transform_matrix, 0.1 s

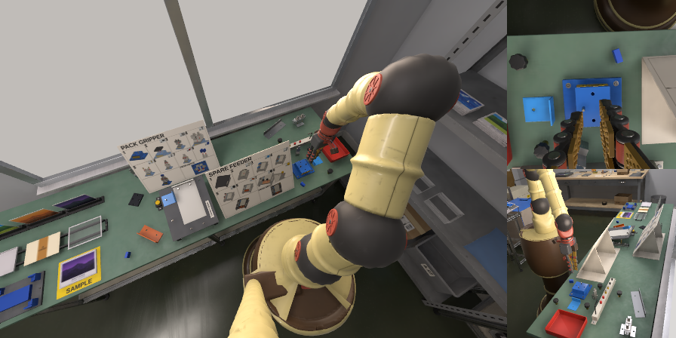R 485 -188 171, 0 1 -100, -28 96 1, 19. Base. Camera 41 181 953, 47 -6 -88, -13 -99 0
matrix: -0.959 -0.282 -0.004 0.485 -0.282 0.959 0.013 -0.188 0.000 0.014 -1.000 0.171; gripper: 0.019
base: 0.000 0.000 0.000

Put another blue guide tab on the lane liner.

matrix: -0.959 -0.282 0.002 0.515 -0.282 0.959 0.002 -0.225 -0.002 0.001 -1.000 0.145
